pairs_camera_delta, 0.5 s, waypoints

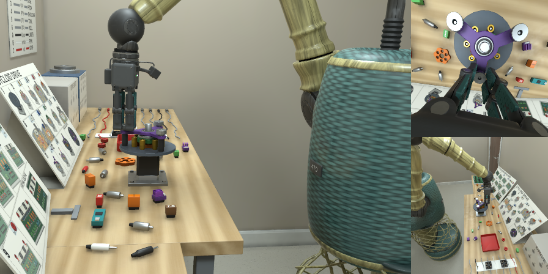R -203 -39 1068, -6 97 24, 2 24 -97, 22. Camera 375, 5 -97 -23

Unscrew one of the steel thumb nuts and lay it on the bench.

position x=+0 y=+0 z=+0 rotation rx=+3.8 ry=-64.6 rz=-15.7 grip=-10
